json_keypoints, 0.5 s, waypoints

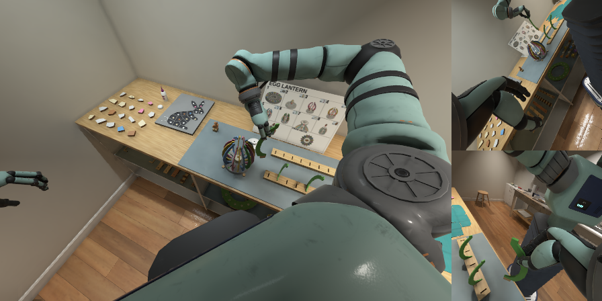R 292 -285 347, -22 -37 -90, -91 42 5, 1, tips 13 32 105, 18 44 106, 3 46 105. L 384 366 334, 0 -2 -100, -34 94 -2, 46, tips 12 -10 104, 18 -69 106, 3 -69 106. Base. Head -25 55. Camera 59 -30 709, 52 -24 -82, -42 -91 0
{"right": {"points": [318.5, -240.4, 454.9, 301.7, -289.7, 346.2, 282.8, -281.0, 347.2], "thumb": [12.7, 31.6, 105.0], "index": [17.6, 43.8, 106.0], "middle": [3.0, 46.2, 104.9]}, "left": {"points": [383.4, 367.5, 454.4, 372.3, 396.7, 333.9, 394.9, 334.6, 334.9], "thumb": [12.4, -10.1, 104.5], "index": [17.8, -68.7, 105.7], "middle": [2.9, -68.8, 105.5]}, "base": [0.0, 0.0, 0.000], "head": [-0.438, 0.959]}

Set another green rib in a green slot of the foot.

{"right": {"points": [365.6, -136.1, 437.8, 382.1, -184.5, 328.8, 362.7, -189.0, 329.7], "thumb": [13.9, 37.6, 103.2], "index": [17.4, 41.5, 106.0], "middle": [3.1, 44.6, 104.2]}, "left": {"points": [382.5, 369.7, 454.0, 371.5, 398.8, 333.4, 394.2, 336.5, 334.6], "thumb": [12.6, -9.6, 104.4], "index": [17.7, -68.9, 105.7], "middle": [3.0, -68.9, 105.5]}, "base": [0.0, 0.1, 0.000]}
